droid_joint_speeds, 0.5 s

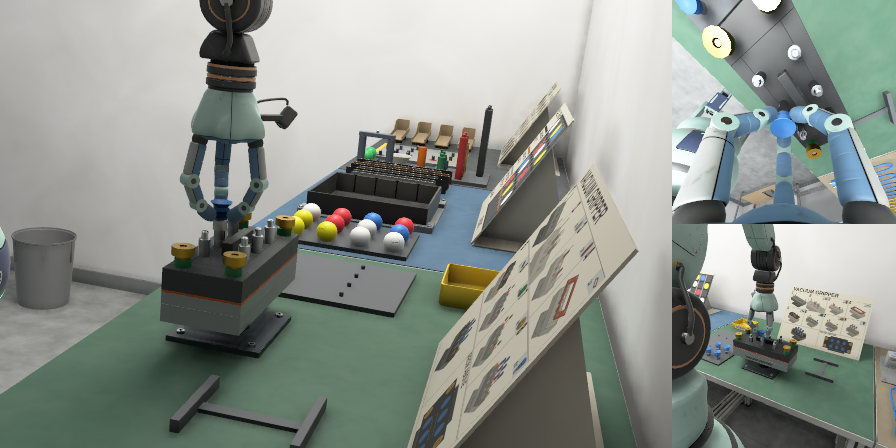R joints 4 11 124 1 37 71, 368 -28 157, 0 0 -100, 24 -97 0, 17, tips 0 -17 145, 14 8 146, -15 8 145. Torso joints 275. Base. Camera 529 -1017 401, -2 97 -24, 99 4 10

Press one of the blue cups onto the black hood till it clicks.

[0.00, 0.00, 0.00, 0.00, 0.00, 0.00, 0.83, 0.000, -0.042, 0.019, 0.051, 0.029, 0.028, -0.045, 0.027, 0.026, 0.000, 0.000, 0.000, 0.000]
